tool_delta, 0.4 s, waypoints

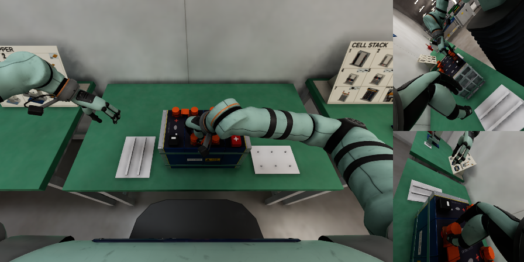R -7 459 273, 0 100 0, -71 0 71, 13, tips 13 21 104, 12 56 105, 5 37 53. L -293 423 314, 0 100 0, -100 0 -1, 38, tips 13 -14 104, 18 -65 105, 3 -65 105. Base. Head 0 54. Camera 705, 0 84 54, 100 0 0

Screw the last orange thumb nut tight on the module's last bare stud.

R499502507500500501487t501514496i502486496m500500500 L500500500500500500501t500500500i500500500m500500500 B500500500
